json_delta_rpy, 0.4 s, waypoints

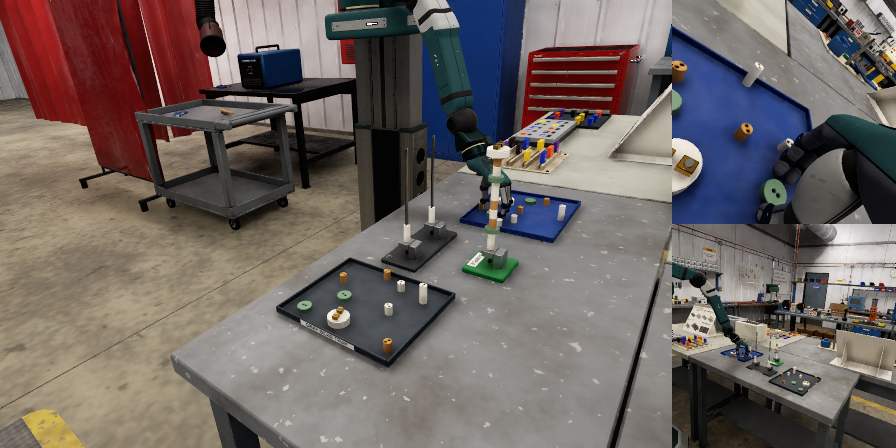R 322 568 20, 0 0 -100, 44 90 0, 32, tips 15 24 124, 21 70 125, 4 72 125. Base. Camera 1341 909 473, -69 -59 -42, -62 78 -8

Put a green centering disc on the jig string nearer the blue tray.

{"arm": {"position": {"x": 0.0, "y": -1.2, "z": -2.7}, "rotation": {"roll": 0.0, "pitch": -0.1, "yaw": -0.1}, "grip": 0.36, "thumb": {"thumb_x": 0.0, "thumb_y": -2.1, "thumb_z": -0.1}, "index": {"index_x": 0.0, "index_y": 1.8, "index_z": 0.3}, "middle": {"middle_x": 0.0, "middle_y": -0.3, "middle_z": -0.6}}, "base": {"forward": -0.2, "left": 0.0, "turn_left": 0.0}}
